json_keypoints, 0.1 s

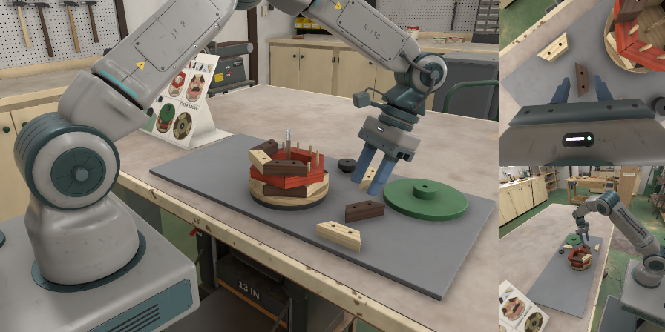R 535 -168 86, -36 16 -92, 40 92 1, 46. Base. Camera -54 -531 426, 58 70 -41, 76 -65 -4
{"arm": {"points": [577.9, -187.4, 196.6, 521.5, -198.1, 86.1, 547.7, -137.4, 86.7]}, "base": [0.0, 0.0, 0.000]}

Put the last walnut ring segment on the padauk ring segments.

{"arm": {"points": [578.1, -187.4, 193.4, 521.8, -198.2, 82.9, 547.8, -137.4, 83.5]}}
